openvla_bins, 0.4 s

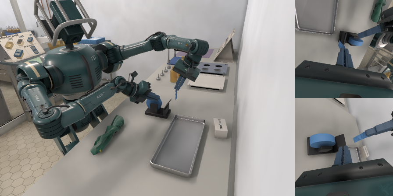R 44 1 915, 81 28 52, 58 -55 -61, 4. L 143 -52 896, -32 74 58, -86 -49 15, 2. Base. Camera 1440, -5 -88 -48

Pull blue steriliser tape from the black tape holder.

133 126 140 128 128 128 16 133 130 126 131 125 134 11 128 128 128
